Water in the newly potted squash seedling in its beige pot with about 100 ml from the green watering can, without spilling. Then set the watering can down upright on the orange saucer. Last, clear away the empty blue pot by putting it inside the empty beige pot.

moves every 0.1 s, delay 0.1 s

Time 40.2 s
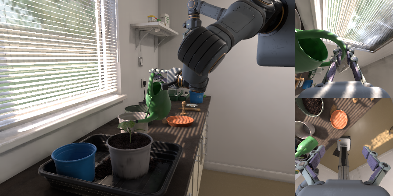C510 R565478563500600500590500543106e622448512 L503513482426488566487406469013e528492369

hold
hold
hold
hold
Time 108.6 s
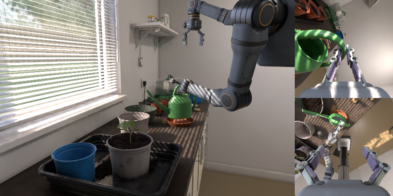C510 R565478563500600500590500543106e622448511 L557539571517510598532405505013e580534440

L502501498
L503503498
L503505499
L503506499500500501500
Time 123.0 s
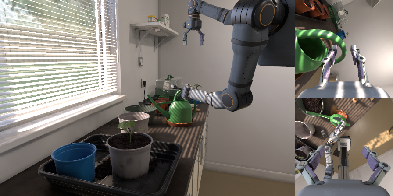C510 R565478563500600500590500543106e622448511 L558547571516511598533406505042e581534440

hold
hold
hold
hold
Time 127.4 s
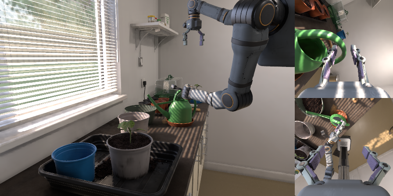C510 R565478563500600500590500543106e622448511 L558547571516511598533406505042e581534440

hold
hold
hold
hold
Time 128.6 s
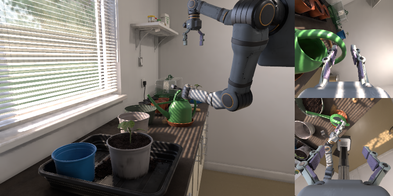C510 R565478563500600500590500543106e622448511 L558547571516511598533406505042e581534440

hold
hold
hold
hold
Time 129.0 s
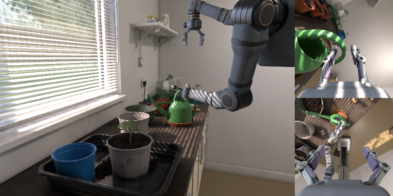C510 R565478563500600500590500543106e622448511 L558547571516511598533406505042e581534440

hold
hold
hold
hold
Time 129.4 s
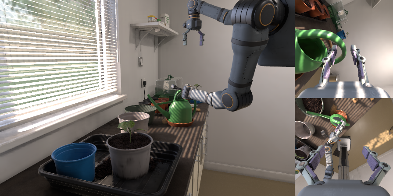C510 R565478563500600500590500543106e622448511 L558547571516511598533406505042e581534440

hold
hold
hold
hold
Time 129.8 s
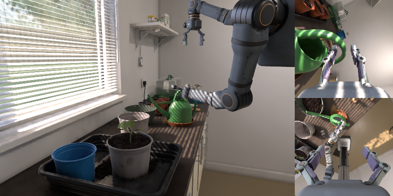C510 R565478563500600500590500543106e622448511 L558547571516511598533406505042e581534440

hold
hold
hold
hold
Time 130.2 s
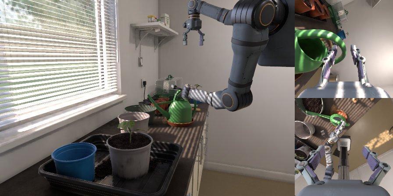C510 R565478563500600500590500543106e622448511 L558547571516511598533406505042e581534440

hold
hold
hold
hold
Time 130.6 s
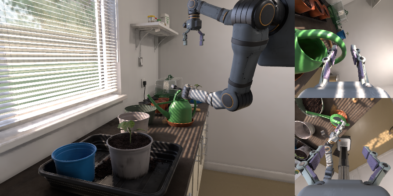C510 R565478563500600500590500543106e622448511 L558547571516511598533406505042e581534440

hold
hold
hold
hold
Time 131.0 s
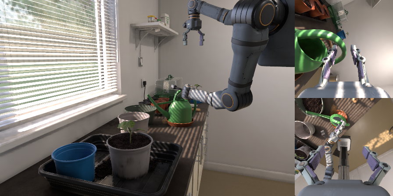C510 R565478563500600500590500543106e622448511 L558547571516511598533406505042e581534440

hold
hold
hold
hold
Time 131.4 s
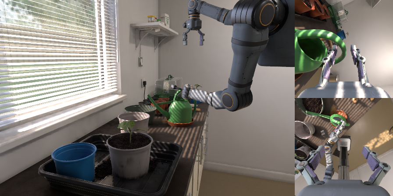C510 R565478563500600500590500543106e622448511 L558547571516511598533406505042e581534440

hold
hold
hold
hold
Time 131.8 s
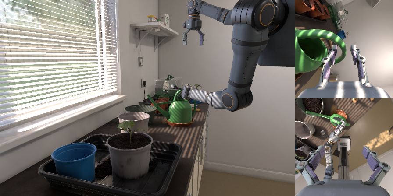C510 R565478563500600500590500543106e622448511 L558547571516511598533406505042e581534440

hold
hold
hold
hold
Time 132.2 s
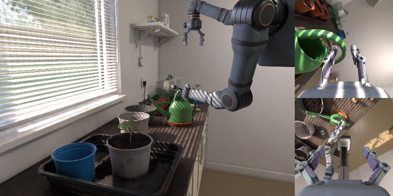C510 R565478563500600500590500543106e622448511 L558547571516511598533406505042e581534440

hold
hold
hold
hold
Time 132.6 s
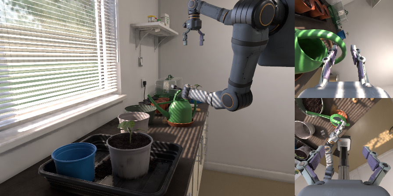C510 R565478563500600500590500543106e622448511 L558547571516511598533406505042e581534440

hold
hold
hold
hold
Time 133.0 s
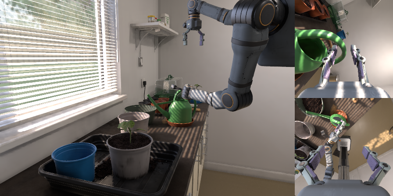C510 R565478563500600500590500543106e622448511 L558547571516511598533406505042e581534440

hold
hold
hold
hold
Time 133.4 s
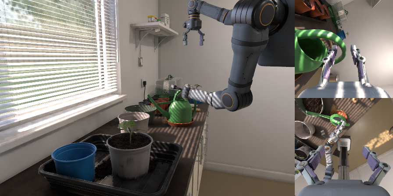C510 R565478563500600500590500543106e622448511 L558547571516511598533406505042e581534440

hold
hold
hold
hold
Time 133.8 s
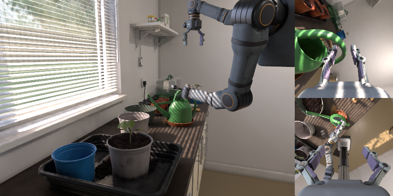C510 R565478563500600500590500543106e622448511 L558547571516511598533406505042e581534440

hold
hold
hold
hold
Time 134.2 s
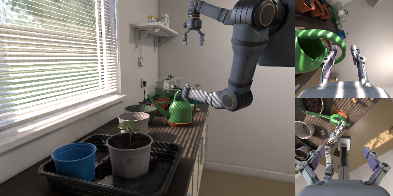C510 R565478563500600500590500543106e622448511 L558547571516511598533406505042e581534440

hold
hold
hold
hold
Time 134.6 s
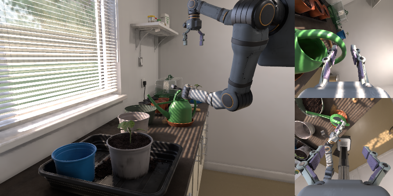C510 R565478563500600500590500543106e622448511 L558547571516511598533406505042e581534440

hold
hold
hold
hold
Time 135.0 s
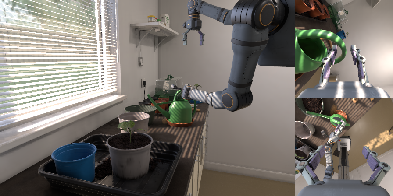C510 R565478563500600500590500543106e622448511 L558547571516511598533406505042e581534440

hold
hold
hold
hold
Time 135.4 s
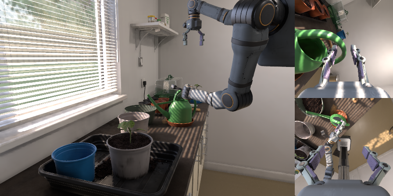C510 R565478563500600500590500543106e622448511 L558547571516511598533406505042e581534440

hold
hold
hold
hold
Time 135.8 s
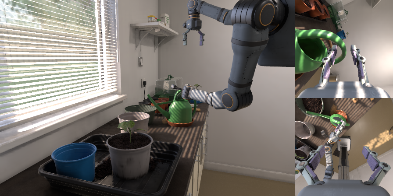C510 R565478563500600500590500543106e622448511 L558547571516511598533406505042e581534440

hold
hold
hold
hold
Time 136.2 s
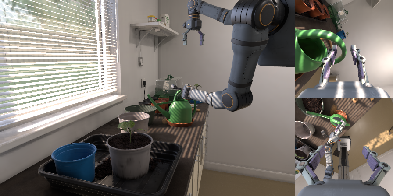C510 R565478563500600500590500543106e622448511 L558547571516511598533406505042e581534440

hold
hold
hold
hold
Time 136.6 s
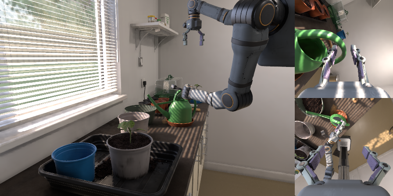C510 R565478563500600500590500543106e622448511 L558547571516511598533406505042e581534440

hold
hold
hold
hold
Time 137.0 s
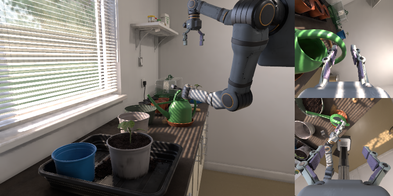C510 R565478563500600500590500543106e622448511 L558547571516511598533406505042e581534440

hold
hold
hold
hold
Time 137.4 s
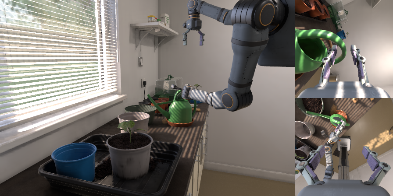C510 R565478563500600500590500543106e622448511 L558547571516511598533406505042e581534440

hold
hold
hold
hold
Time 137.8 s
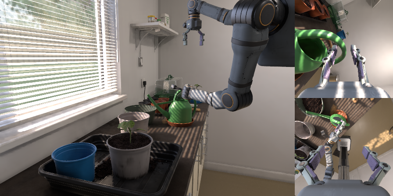C510 R565478563500600500590500543106e622448511 L558547571516511598533406505042e581534440

hold
hold
hold
hold
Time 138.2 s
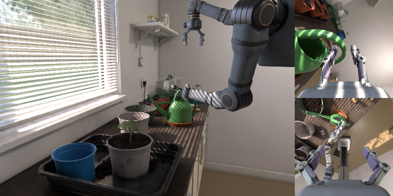C510 R565478563500600500590500543106e622448511 L558547571516511598533406505042e581534440

hold
hold
hold
hold
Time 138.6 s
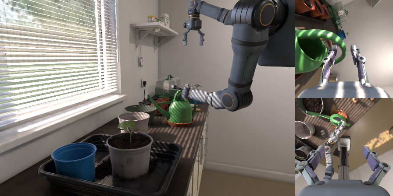C510 R565478563500600500590500543106e622448511 L558547571516511598533406505042e581534440

hold
hold
hold
hold
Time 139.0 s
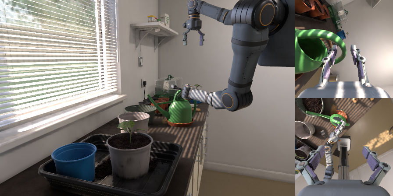C510 R565478563500600500590500543106e622448511 L558547571516511598533406505042e581534440

hold
hold
hold
hold
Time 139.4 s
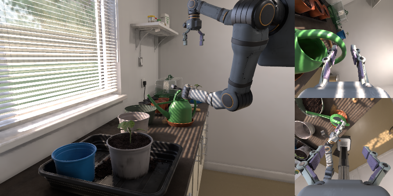C510 R565478563500600500590500543106e622448511 L558547571516511598533406505042e581534440

hold
hold
hold
hold
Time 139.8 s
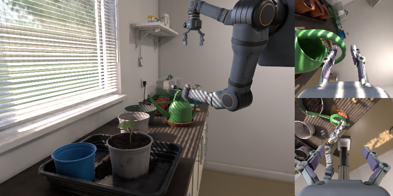C510 R565478563500600500590500543106e622448511 L558547571516511598533406505042e581534440

hold
hold
hold
hold
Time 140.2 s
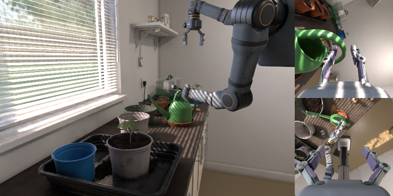C510 R565478563500600500590500543106e622448511 L558547571516511598533406505042e581534440

hold
hold
hold
hold
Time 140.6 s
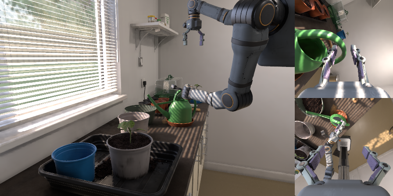C510 R565478563500600500590500543106e622448511 L558547571516511598533406505042e581534440

hold
hold
L501499498
L500498496
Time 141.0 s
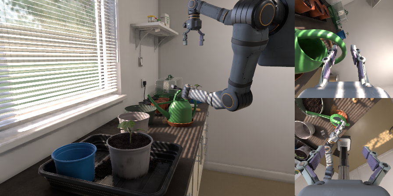C510 R565478563500600500590500543106e622448511 L558547571516511598533406505042e581534440

L499498492
L498497486
L498497480
L497496474
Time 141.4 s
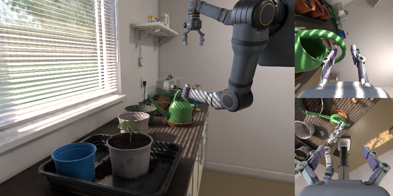C510 R565478563500600500590500543106e622448511 L558547569515511598533406505042e581534438

L497495470
L496494467
L496494468
L497495476
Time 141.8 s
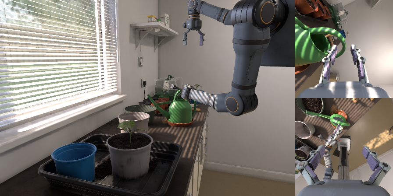C510 R565478563500600500590500543106e622448511 L556546560515511598533406506042e582536430

hold
hold
hold
hold
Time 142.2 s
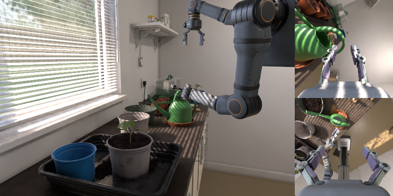C510 R565478563500600500590500543106e622448511 L555545554515511598533406505042e582537425

hold
hold
hold
hold
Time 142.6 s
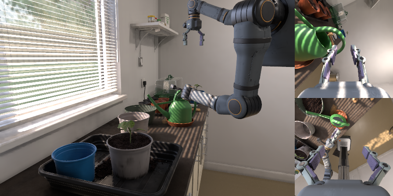C510 R565478563500600500590500543106e622448511 L555545555516511598533406505042e581537425

L498498497501499501500
L493497495501497502500
L486495490502494503500
L480493486503490504500
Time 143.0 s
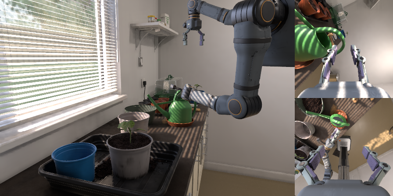C510 R565478563500600500590500543106e622448511 L554545554515510598534406505042e581537424

L473489481504487506500
L468486478506485507500
L464483474506483508500
L462481472507482509500
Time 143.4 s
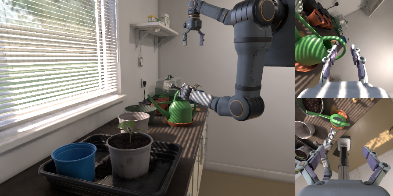C510 R565478563500600500590500543106e622448511 L547542549502507600538408506042e581538418

L461480470506482510500
L460479470506482510500
L459477471506482510500
L458476472507482510500
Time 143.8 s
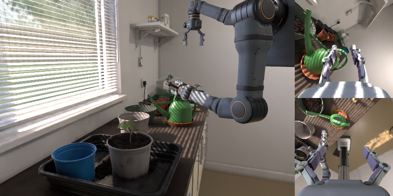C510 R565478563500600500590500543106e622448511 L534537540484500599546412508042e578537410

L457476473506482511500
L456476474506482511500
L454477474505482510500
L452478474505481508500
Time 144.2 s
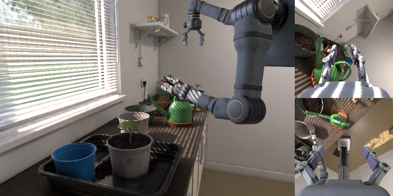C510 R565478563500600500590500543106e622448511 L520530532466491594554417512042e572536403

L451480473505481505500
L450482472505481503500
L449485470504481501500
L449488470503481499500
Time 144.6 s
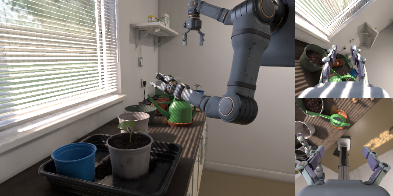C510 R565478563500600500590500543106e622448511 L505524523450483585557420518042e563534399

L448492469501481496500
L448495469500481494500
L449500469498481492500
L451505469496482490500
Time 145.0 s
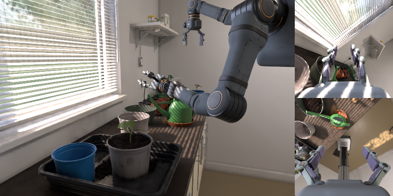C510 R565478563500600500590500543106e622448512 L488521514434483574551418527042e553530395

L454510470494483488500
L457515471492484487500
L459518473491485486500
L460521475491486485500
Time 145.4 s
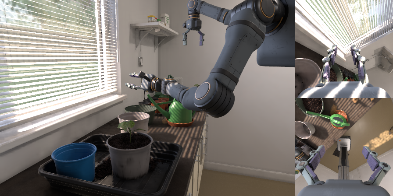C510 R565478563500600500590500543106e622448512 L473523505421495561535415539042e543524392

L462522477491487484500
L463523477490487483500
L465523477490488483500
L467522476490488483500
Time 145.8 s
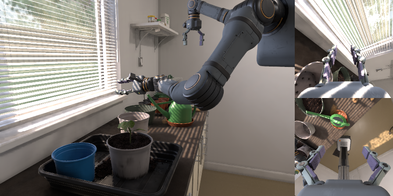C510 R565478563500600500590500543106e622448512 L460531497414515549514415551042e535518392

L469522474491488483500
L470521473491488482500
L472520471491489482500
L474519470492489481500
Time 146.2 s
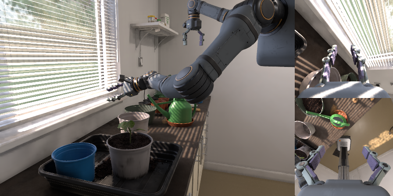C510 R565478563500600500590500543106e622448512 L449538490413535535491420560042e528513394

L476518468492489481500
L478516467492489481500
L481514465492489481500
L483512464492489480500
